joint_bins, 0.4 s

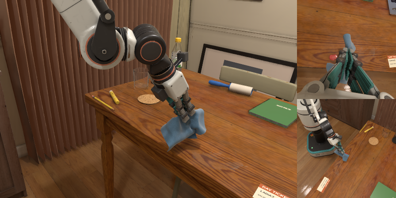R joints 73 43 149 13 58 156, 291 -667 876, 34 -44 -83, -79 -62 0, 2. Torso joints 105. Camera -335 -590 1197, 91 5 -41, 6 -100 3

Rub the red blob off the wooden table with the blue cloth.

122 126 132 126 127 130 0 128
